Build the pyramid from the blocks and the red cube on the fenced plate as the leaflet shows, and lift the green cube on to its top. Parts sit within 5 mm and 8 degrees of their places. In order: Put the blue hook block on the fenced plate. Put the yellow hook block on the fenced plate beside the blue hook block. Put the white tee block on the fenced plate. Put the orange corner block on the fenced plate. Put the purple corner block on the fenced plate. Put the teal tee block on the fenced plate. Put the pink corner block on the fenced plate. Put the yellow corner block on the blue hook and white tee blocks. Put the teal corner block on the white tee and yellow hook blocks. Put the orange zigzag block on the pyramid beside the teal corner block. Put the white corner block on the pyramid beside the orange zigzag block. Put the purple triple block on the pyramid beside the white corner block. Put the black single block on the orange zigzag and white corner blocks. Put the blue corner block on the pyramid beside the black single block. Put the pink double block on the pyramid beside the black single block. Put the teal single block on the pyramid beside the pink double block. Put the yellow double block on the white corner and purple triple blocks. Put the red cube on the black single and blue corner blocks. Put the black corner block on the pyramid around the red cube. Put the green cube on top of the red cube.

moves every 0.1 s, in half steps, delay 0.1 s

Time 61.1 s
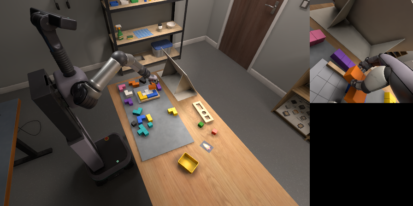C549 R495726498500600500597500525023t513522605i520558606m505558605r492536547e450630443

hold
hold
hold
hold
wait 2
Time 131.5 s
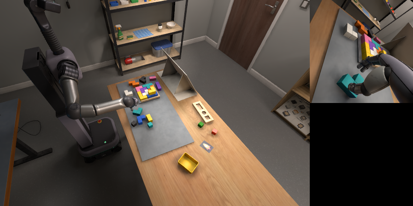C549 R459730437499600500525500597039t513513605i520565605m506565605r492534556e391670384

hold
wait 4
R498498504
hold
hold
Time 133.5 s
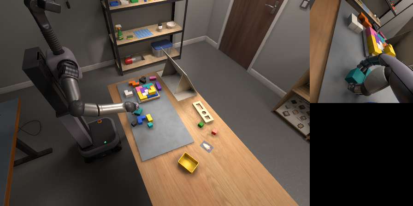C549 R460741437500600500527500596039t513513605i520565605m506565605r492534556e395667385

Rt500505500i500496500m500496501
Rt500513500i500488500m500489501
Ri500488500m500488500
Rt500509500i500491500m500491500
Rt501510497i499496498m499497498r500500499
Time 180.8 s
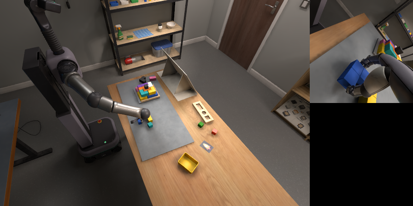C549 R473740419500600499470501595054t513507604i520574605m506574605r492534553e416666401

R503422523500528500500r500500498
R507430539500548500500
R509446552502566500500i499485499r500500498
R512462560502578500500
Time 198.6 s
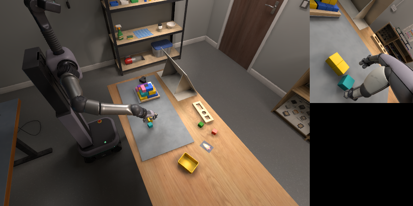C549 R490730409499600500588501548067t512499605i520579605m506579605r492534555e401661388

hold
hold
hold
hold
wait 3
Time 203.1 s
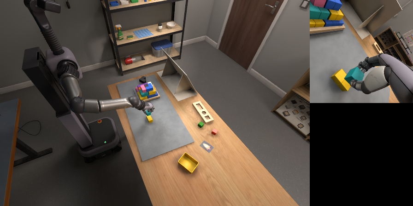C549 R486723425500600500588500548024t513522604i520558605m505558605r492534549e399661387

R472460638502508500500
R472464638502508500500r500501499e548472530
R470466639502508502500
R470470639502508502500
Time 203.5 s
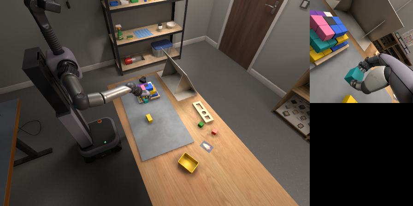C549 R482716448500600500590500544023t513522604i520558605m505558605r492535547e404657390

R470472639502508500500
R470482639502508500500
R470490637500508500500
R471498629500506500500e564474585
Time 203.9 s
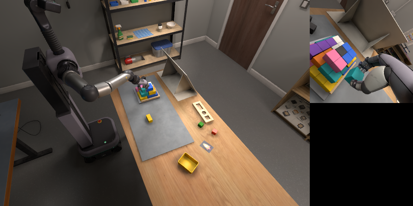C549 R477712471500600500592500540023t513522604i520558605m505558605r492536547e415650400

R476504610500506500500e552484577
R481508586
R487506557502504500500
R492504529
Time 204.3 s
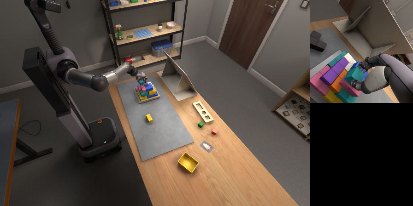C549 R472712490499600500593501536023t513522604i520558605m505558605r492536547e425646414

hold
hold
hold
hold
hold
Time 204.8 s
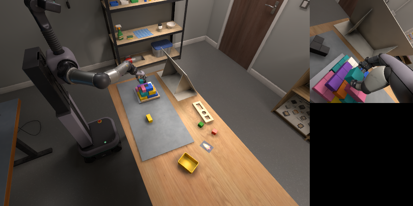C549 R472713494499600500593501536023t513522604i520558605m505558605r492536547e426646417

hold
R498498500
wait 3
R498504500500500498500
R496512499
R496524499
R496532501
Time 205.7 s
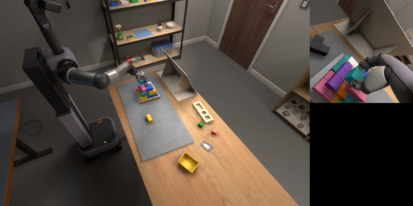C549 R471714494500600501593500536023t513522604i520558605m505558605r492536547e426646417

R498538502
R498538502
R498532502
R498520502i497485495
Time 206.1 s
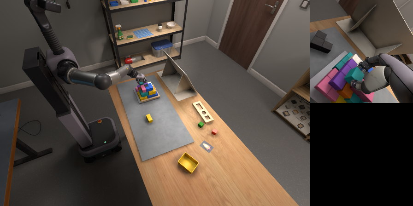C549 R471721494500600501593500536023t513522604i520558605m505558605r492536547e427648418

R498512500
R500504498
R500504498
hold
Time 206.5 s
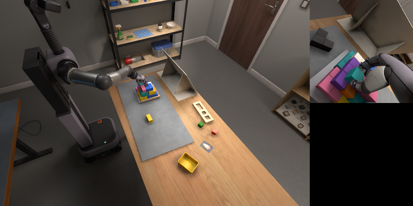C549 R471723493500600501593500536023t513521604i519558605m504558605r492536547e428649418

R498502500
hold
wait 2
Rt501520494i500489497m500490497
Rt500507498i500496499m500497499
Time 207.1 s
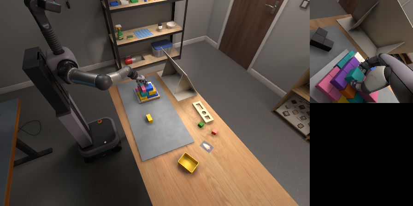C549 R472723493500600501593500536023t513521604i519558605m504557605r492536547e428650418

Rt500499500i500501500m500501500
Rt500498500i499502500m500502500
Rt500497500i499503500m500503500
Rt500497500i499504500m500504500
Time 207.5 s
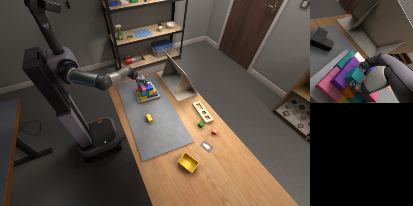C549 R472723493500600501593500535028t512519604i519559605m504559605r492536547e428650418

Rt500494500i501506500m500506500r500499504
Ri501504500m501504500
Rt500497500r500499505
Ri501500500r500499505
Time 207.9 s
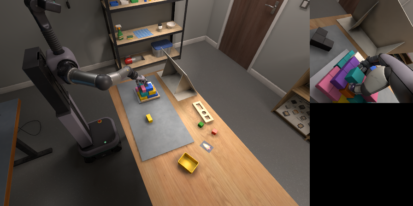C549 R472723493500600501593500535039t512513604i519565605m505565605r492535550e428650418

R498496502
R498480500
R499462494r500500501
R507452465t500501500
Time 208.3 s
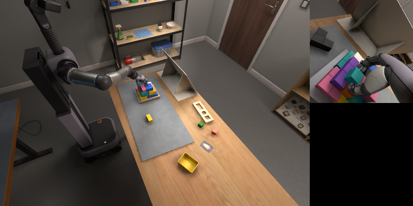C549 R472722493500600501593500536040t512513604i520565605m505565605r492534555e427649418

R515458429498498500500
R522474392
R527490370500496500500
R530504361
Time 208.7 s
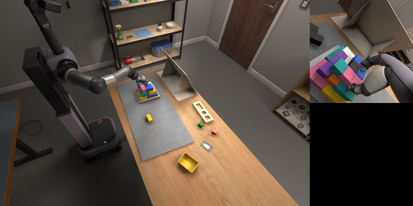C549 R475716481500600500593500536039t512514604i520565605m505565605r492534555e422648409

R530514359500496500500
R530522361
R530528361498498500500
R530534361498498500500
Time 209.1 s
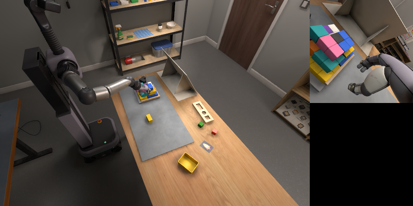C549 R480718457500600501592500538039t512514604i520565605m505565605r492534555e411653395

R530540363498498500500
R527544370498498500500
R525544384498498500500
R520538408
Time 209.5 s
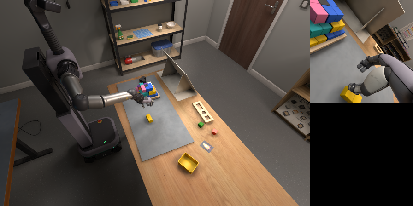C549 R485725434500600500592500539039t512514604i520565605m505565605r492534555e403659389

R515528431498498498500
R509516459
hold
hold
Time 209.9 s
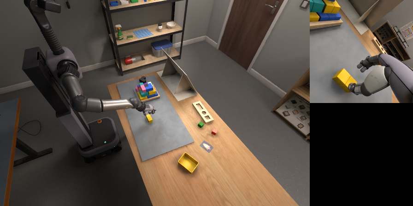C549 R488730423500600500592500540039t512514604i520565605m505565605r492534555e402660388

hold
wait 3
R498500504
hold
hold
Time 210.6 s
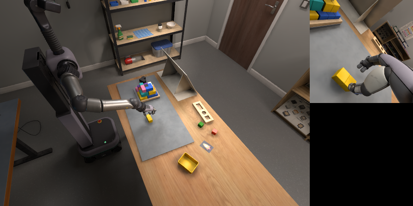C549 R488730422501600500592499540039t512514604i520565605m505565605r492534555e402660388

R498498504
hold
hold
hold
R500510500500500502500
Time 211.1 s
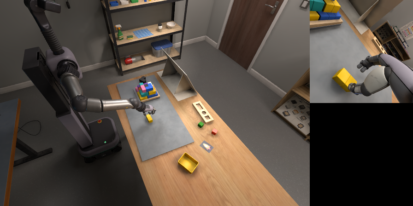C549 R488730422501600500592500540039t512514604i520565605m505565605r492534555e402660388

R500524498
R500538498
R500544500
R500540500
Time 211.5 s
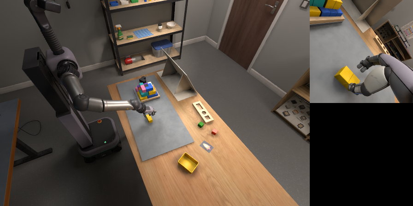C549 R488735422500600500592500540039t512514604i520565605m505565605r492534555e403660389

R498536502
R498524502
R500514502
R498506502
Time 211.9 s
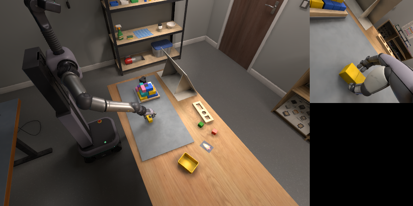C549 R488741422500600499592500540039t512514604i520565605m505565605r492534555e406659392

hold
R498500502
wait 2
Rt500504500i500496500m500496500
Rt500512500i500488500m500488500
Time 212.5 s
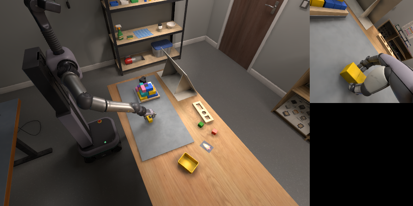C549 R488741422500600500592500540039t512514604i520565605m505565605r492534555e407659392

Ri500488500m500488500
Rt500511500i500489500m500489500
Rt501506499i499498499m500498499
Rt502517494i499494497m499495496r500500498
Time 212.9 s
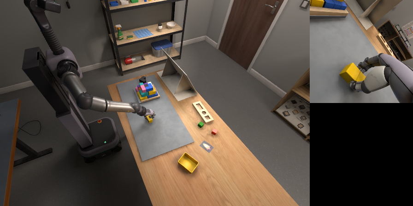C549 R488741422500600500592500540025t512519605i520557606m506557607r492534555e407659392

Rt503527490i498489495m499490494
Rt503527490i498487496m499488495r500500497
R500494502i498485496m500486495
R500478502r500500498
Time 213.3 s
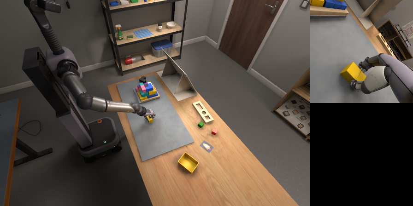C549 R488741422500600500592500540024t512521604i520558605m505558605r492534553e407659392

R499456506500498500500r500500498
R497430520500490500500t503527490r500500498
R495416542500478500500
R492416578500460500500r500500498
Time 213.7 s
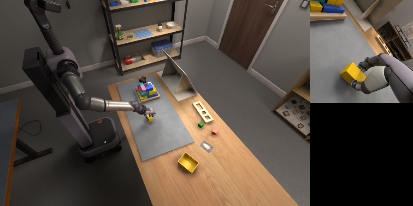C549 R488736423500600500591500542024t512521604i520557606m506557605r492534550e405659390

R490426610500442500500e523484513
R489438634500430500500e543480530
R488446642500424502500r500501499
R485448643502422502500
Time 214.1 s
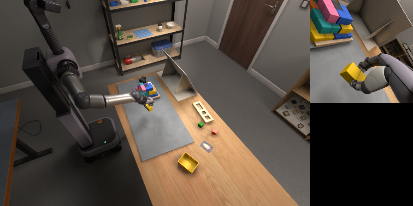C549 R487723438500600499575500566024t512521604i520557606m506557605r492534548e407657392

R485448643502422500500
R485452643502422500500
R487456646500422500500r499501499
R487472648500420500500
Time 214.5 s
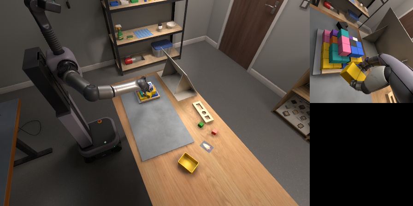C549 R485715462500600500539500592024t512521604i520557606m506557605r492535548e417652402

R487486648500420500500
R485498643502424500500e563516623
R487504631502430500500e551526624
R488508607502444500500
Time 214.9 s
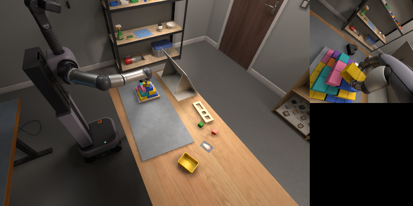C549 R483711486500600499493501600024t512521604i520557606m506557605r491536547e429651421

R490508579502458500500
R492506545500476498500
hold
hold
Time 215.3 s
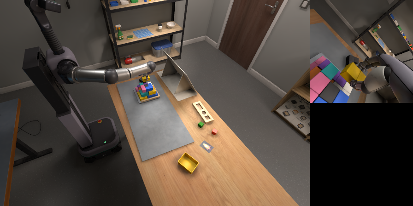C549 R481713501499600500467500595024t512521604i520557606m506557605r491536547e434655437

hold
R498498502500500500500
hold
R498500502
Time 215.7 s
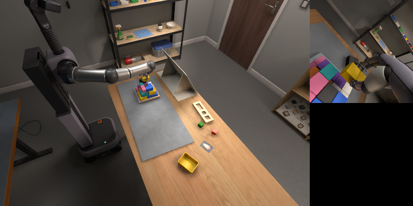C549 R481713502500600500465500594024t512521604i520557606m506557605r491536547e434655438

R498506502
R498516502
R498528502
R498536500
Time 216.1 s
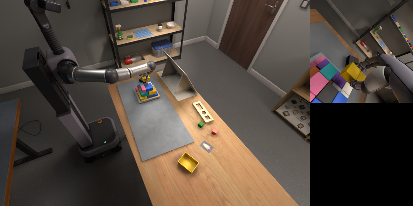C549 R481714502500600500465500594024t512521604i520557606m506557605r491536547e434656438

R498540500
R498534500
R496526501
R496514501
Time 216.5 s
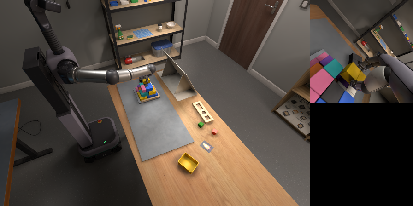C549 R481721502500600500465500594024t512521604i520557606m506557605r491536547e434659439

hold
R494504499
hold
R496502499
